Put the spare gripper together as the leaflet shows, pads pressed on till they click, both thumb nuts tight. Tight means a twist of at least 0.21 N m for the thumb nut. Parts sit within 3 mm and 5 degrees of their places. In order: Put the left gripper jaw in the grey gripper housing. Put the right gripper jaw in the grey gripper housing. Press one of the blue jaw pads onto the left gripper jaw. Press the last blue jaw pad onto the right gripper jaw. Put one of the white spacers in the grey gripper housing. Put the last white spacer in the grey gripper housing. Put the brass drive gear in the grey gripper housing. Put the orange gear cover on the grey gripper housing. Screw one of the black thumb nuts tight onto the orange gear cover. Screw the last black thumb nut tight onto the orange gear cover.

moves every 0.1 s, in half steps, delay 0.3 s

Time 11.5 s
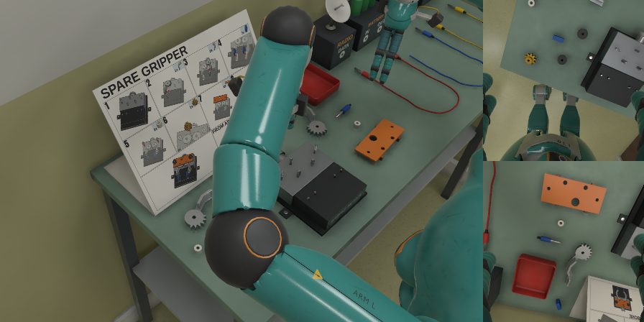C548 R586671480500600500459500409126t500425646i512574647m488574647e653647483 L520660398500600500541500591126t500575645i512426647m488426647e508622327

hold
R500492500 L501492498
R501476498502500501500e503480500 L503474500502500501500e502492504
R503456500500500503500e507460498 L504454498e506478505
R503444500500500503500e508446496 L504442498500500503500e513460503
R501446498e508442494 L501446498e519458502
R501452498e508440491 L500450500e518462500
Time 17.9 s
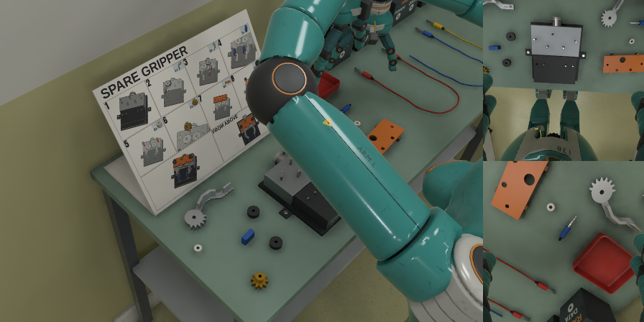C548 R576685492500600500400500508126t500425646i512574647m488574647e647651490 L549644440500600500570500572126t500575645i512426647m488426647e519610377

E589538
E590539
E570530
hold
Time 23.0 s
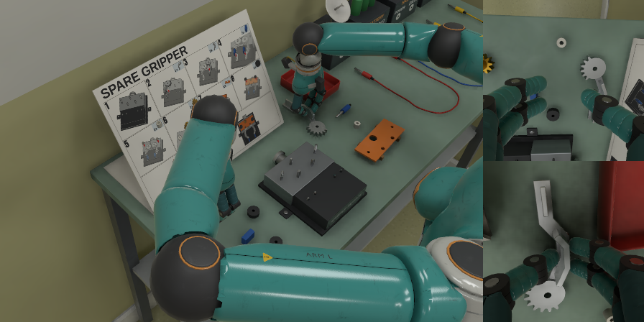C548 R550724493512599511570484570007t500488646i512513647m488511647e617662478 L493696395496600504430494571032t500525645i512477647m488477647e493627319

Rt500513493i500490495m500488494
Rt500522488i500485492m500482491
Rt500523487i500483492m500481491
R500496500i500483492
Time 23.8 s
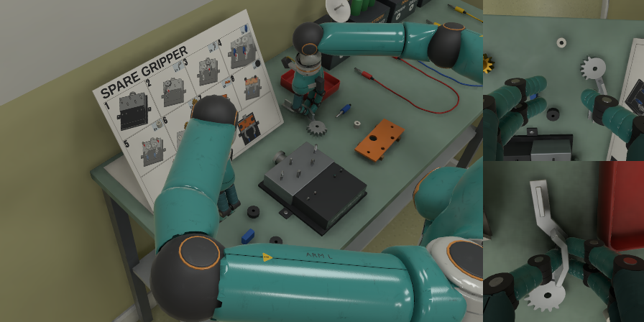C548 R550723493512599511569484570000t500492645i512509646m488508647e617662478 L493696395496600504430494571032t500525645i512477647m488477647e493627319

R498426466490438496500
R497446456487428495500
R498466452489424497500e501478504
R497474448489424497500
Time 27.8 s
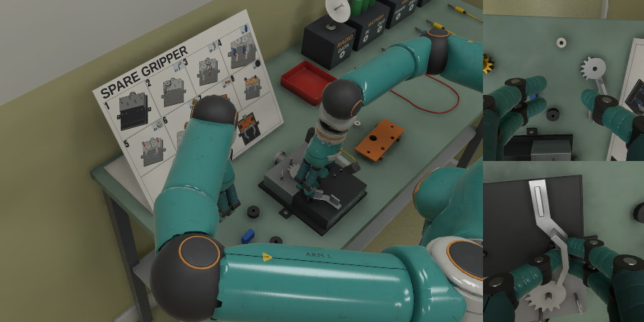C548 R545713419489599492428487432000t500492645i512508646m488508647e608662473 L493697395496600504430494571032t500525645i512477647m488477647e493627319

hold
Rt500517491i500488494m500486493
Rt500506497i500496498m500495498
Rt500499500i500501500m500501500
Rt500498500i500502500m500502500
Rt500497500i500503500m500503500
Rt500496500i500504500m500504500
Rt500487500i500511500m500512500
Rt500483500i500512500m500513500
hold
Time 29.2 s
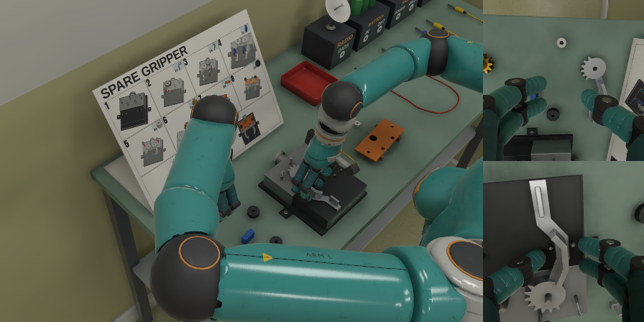C548 R545713419489599492428487432033t500473645i512523647m488523647e608663472 L493696395496600504430494571032t500525645i512477647m488477647e493627319

R518442533499494501500 L490534565
R534446564497486500500 L488544580
R550466590497482500500 L490546585
R559484602497480500500 L490540576
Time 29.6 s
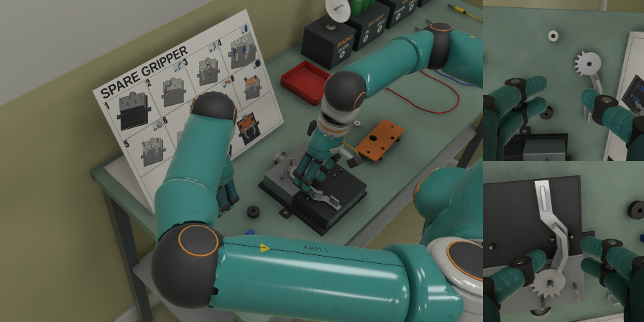C548 R546706421489599492429486431033t500475645i512524647m488524647e608659473 L492699401496600504430494571032t500525645i512477647m488477647e493628324

R560492606497478500500 L492530558
R559492607497478500500 L494518537
R557492606497478500500 L497508517
R556492604497478500500
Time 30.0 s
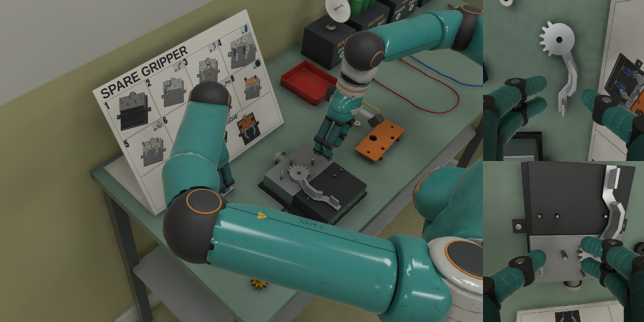C548 R557700440490599488439484422033t500475645i512524647m488524647e624655483 L490709419496600504430495571032t500525645i512477647m488477647e494635341

R557494606497480500500 L500500500
R557496606497480500500
R553494602499480501500
R549492592499480501500e549480502
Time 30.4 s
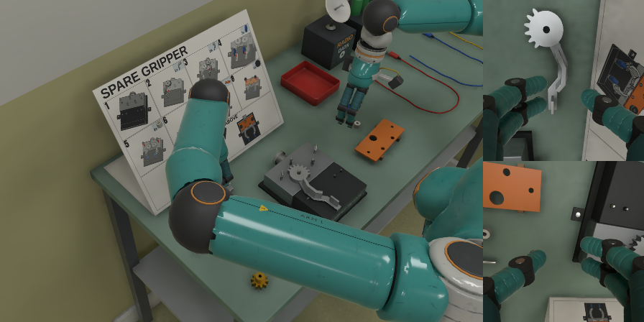C548 R570698463492598484453482414033t500475645i512524647m488524647e645652489 L490710422496600504430494571032t500525645i512477647m488477647e495638346

R538494569500484500500e534482501
R526498544500490500500
R512498521
hold
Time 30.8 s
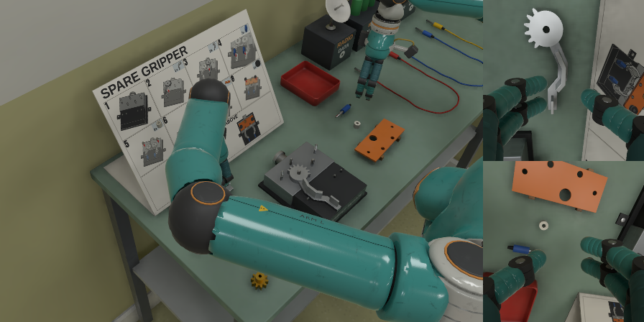C548 R582696484493598481465480408033t500475645i512524647m488524647e659649490 L490711422496600504430494571032t500525645i512477647m488477647e494638346

hold
hold
hold
hold
R499500499
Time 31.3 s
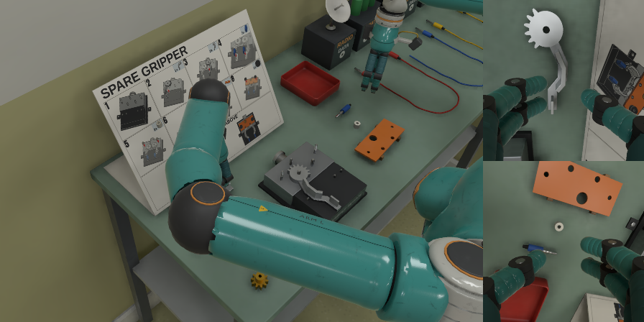C548 R584696488494598481468480407033t500475645i512524647m488524647e662648490 L490710422496600504430494571032t500525645i512477647m488477647e494638346

hold
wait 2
L497518500
L496536498500498500500
L494550497
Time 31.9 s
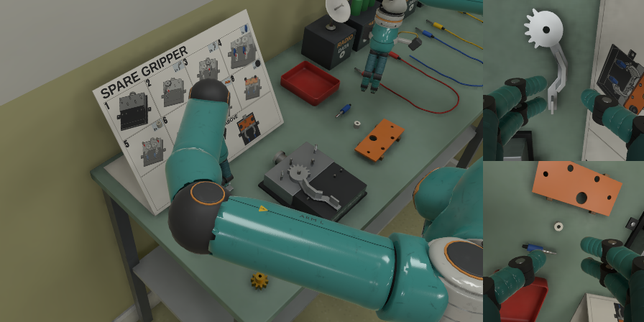C548 R584696488494598481468480407033t500475645i512524647m488524647e662648490 L490710422496600504430494571032t500525645i512477647m488477647e494638346

L496550498500498500500
L499544499
R500500500 L499532499
L499518499
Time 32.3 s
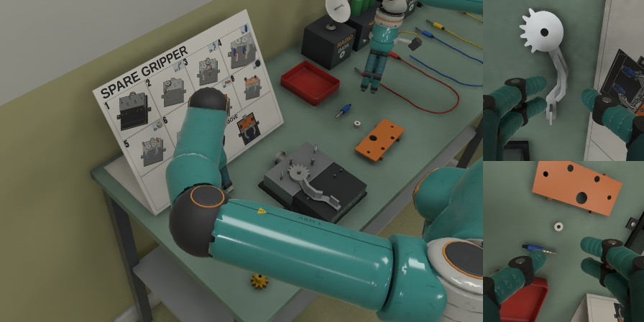C548 R584696488494598481468480407033t500475645i512524647m488524647e662648490 L489717422496600504430494571032t500525645i512477647m488477647e494641347

hold
hold
hold
Lt500496500i500505500m500505500
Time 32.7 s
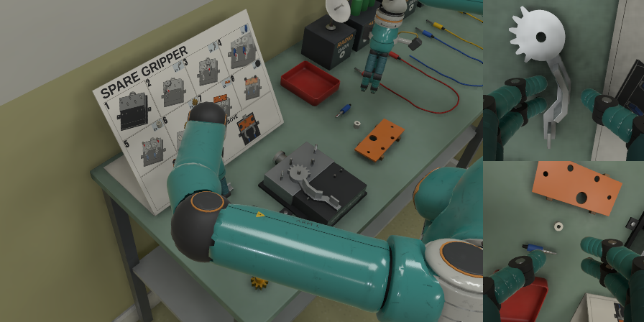C548 R584696488494598481468480407033t500475645i512524647m488524647e662648490 L488724421496600504429494570032t500525645i512477647m488477647e495645347

hold
Lt500496500i500505500m500505500
Lt500496500i500505500m500505500
Lt500496500i500505500m500505500
Lt500496500i500505500m500505500
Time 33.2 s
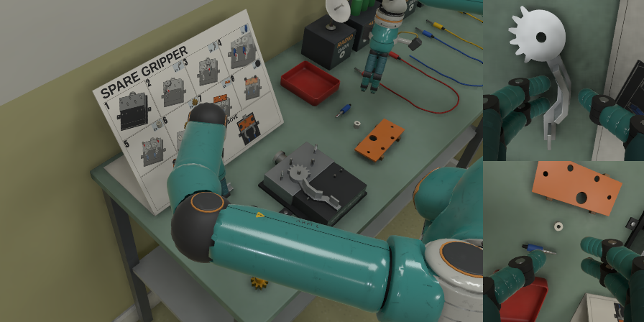C548 R584696488494598481468480407033t500475645i512524647m488524647e661648490 L489724421496600504429494570025t500522645i512480647m488480647e495645347

Lt500496500i500505500m500505500
Lt500496500i500505500m500505500
Lt500496500i500505500m500505500
Lt500496500i500501500m500505500
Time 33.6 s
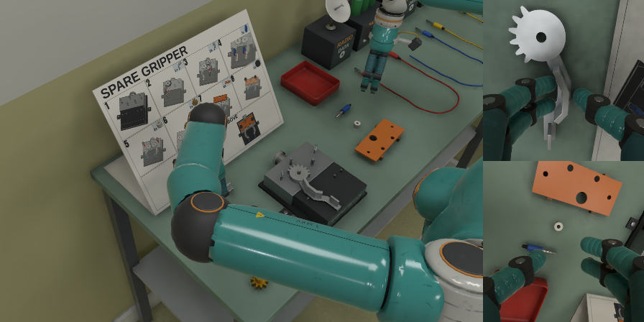C548 R584696488494598481468480407033t500475645i512524647m488524647e661648490 L488724421496600504429494570015t500518645i512486647m488486647e495645347

Lt500496500m500505500
Lt500499499i500502499m500501499
Lt500492496i500508497m500507496
Lt500483492i500515494m500514493
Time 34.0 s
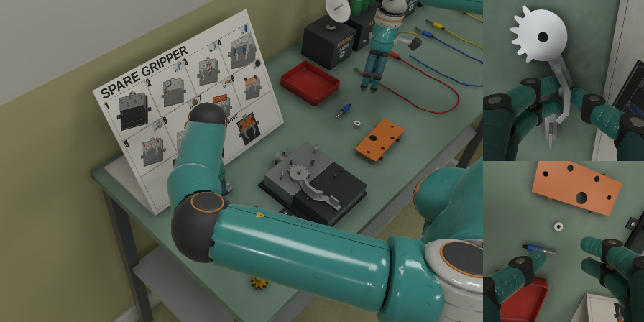C548 R584696488494598481468480407033t500475645i512524647m488524647e661648490 L489724421496600504429494570007t500514646i512489647m488490647e495645347

Lt500482491i500516493m500514493
Lt500486494i500512495m500510496
hold
hold
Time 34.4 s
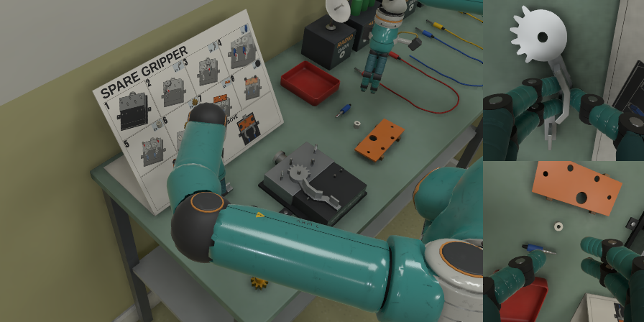C548 R584696488494598481468480407033t500475645i512524647m488524647e661648490 L488724421496600504429494570003t500512645i512491646m488493646e495645347

L500478500
L504452502500502500500
L518428505500514500500
R500500500 L538416508499528501500t500486493i500514494m500512495
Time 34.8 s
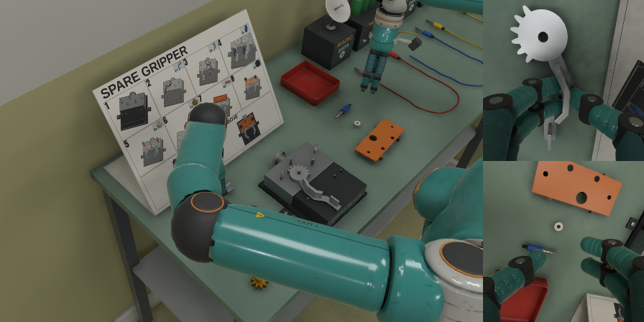C548 R584696488494598481468480407033t500475645i512524647m488524647e661648490 L488724421496600504429494570003t500512645i512491646m488493646e495645347

L562420513496546501500t500483492i500515493m500513494e507452513
L583434517494560500500t500481490i500517492m500515493
L597456520493566501500i500518491m500516492
L603474523493566501500t500481490
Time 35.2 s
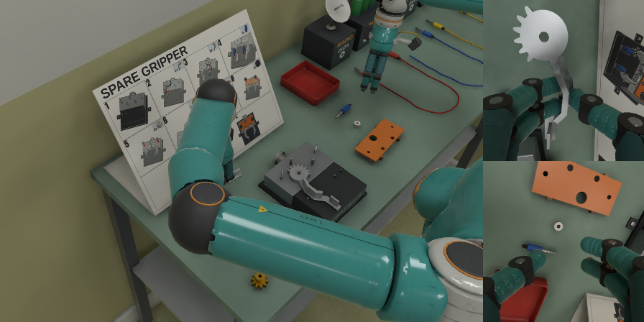C548 R584696488494598481468480407033t500475645i512524647m488524647e661648490 L494708423496600504441494580002t500511644i512491646m488493646e494638346

L607486522494564500500
L610496519494564500500
L611502521496564498500
L610502525496562498500
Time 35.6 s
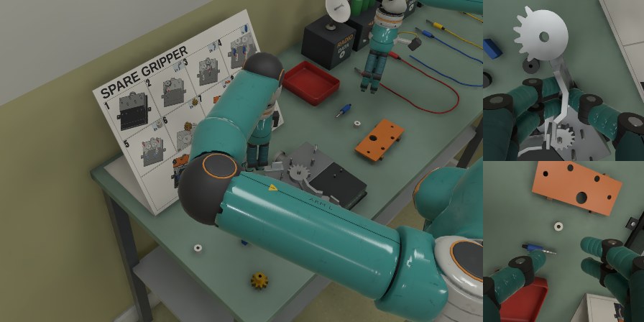C548 R584696488494598481468480407033t500475645i512524647m488524647e661648490 L516700427496600502486498599002t500511644i512491646m488493646e497632353

L610502525496562498500
L607504522494562497500
L597506520494558497500e545500562
L583510517496548498500
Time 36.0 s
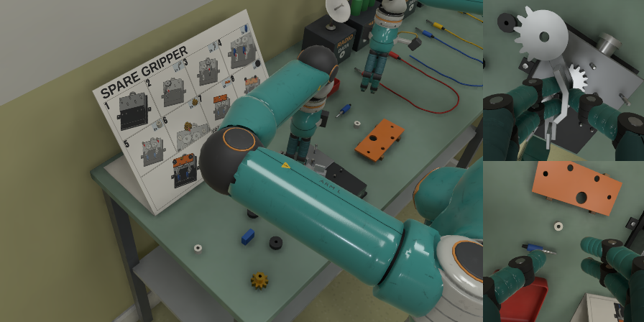C548 R584696488494598481468480407033t500475645i512524647m488524647e661648490 L540700431497600500533501594002t500511644i512491646m488493646e503632366

L554520510499530499500
L524528505501514499500
L507520502
L500508500
